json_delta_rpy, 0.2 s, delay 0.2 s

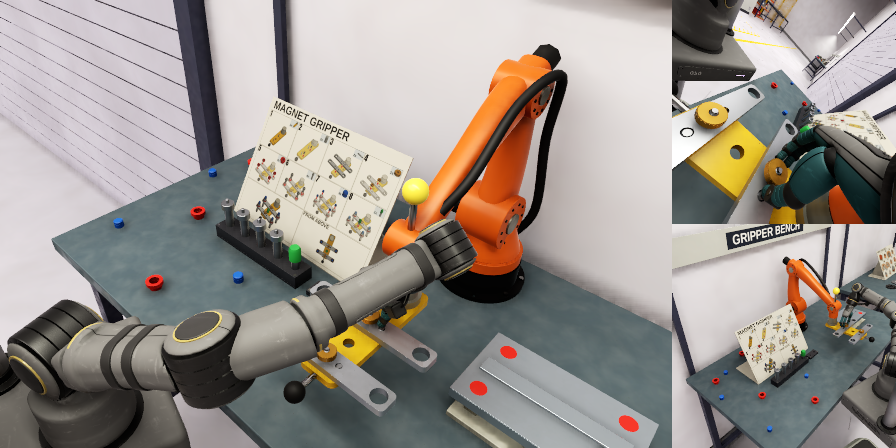R 483 -122 167, 0 0 -100, -20 98 0, 34, tips 12 16 104, 17 63 105, 4 63 105. Base. Camera 123 -597 782, 42 68 -60, 86 -52 1

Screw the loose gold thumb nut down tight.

{"arm": {"grip": 0.26, "thumb": {"thumb_x": 0.1, "thumb_y": 2.2, "thumb_z": 0.0}, "index": {"index_x": 0.0, "index_y": -1.4, "index_z": -0.1}, "middle": {"middle_x": 0.0, "middle_y": -4.2, "middle_z": 0.0}}}
